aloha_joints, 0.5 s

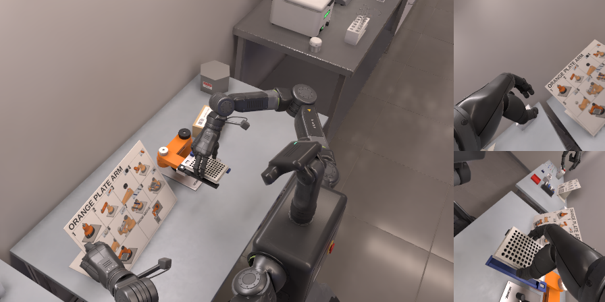R joints 104 56 -88 108 123 -70 -40, 398 -155 251, 0 0 -100, -1 100 0, 76, tips 15 2 125, 24 93 126, 6 93 125, -10 43 56, -22 41 51. L joints 70 109 -45 128 95 -36 16, 400 369 372, 51 -14 -85, -82 22 -53, 30, tips 15 -24 124, 24 -69 126, 6 -69 125, -10 -40 66, -22 -40 59. Torso joints 278. Base. Camera -118 743 1423, 31 -62 -73, -86 -51 7
[1.230, 1.900, -0.789, 2.241, 1.653, -0.623, 0.287, 0.31, 0.015, -0.024, 0.124, 0.024, -0.069, 0.126, 0.006, -0.069, 0.125, -0.010, -0.040, 0.066, -0.022, -0.040, 0.059, 1.819, 0.986, -1.535, 1.890, 2.146, -1.218, -0.700, 0.79, 0.015, 0.002, 0.125, 0.024, 0.093, 0.126, 0.006, 0.093, 0.125, -0.010, 0.043, 0.056, -0.022, 0.041, 0.051, 0.278, 0.000, 0.000, 0.000]

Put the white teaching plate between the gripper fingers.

[1.230, 1.900, -0.789, 2.241, 1.653, -0.623, 0.286, 0.31, 0.015, -0.024, 0.125, 0.024, -0.069, 0.126, 0.006, -0.069, 0.125, -0.010, -0.040, 0.066, -0.022, -0.040, 0.059, 1.796, 0.984, -1.542, 1.875, 2.135, -1.220, -0.730, 0.64, 0.016, 0.020, 0.125, 0.023, 0.083, 0.127, 0.006, 0.085, 0.125, -0.011, 0.043, 0.056, -0.022, 0.041, 0.051, 0.278, 0.000, 0.000, 0.000]
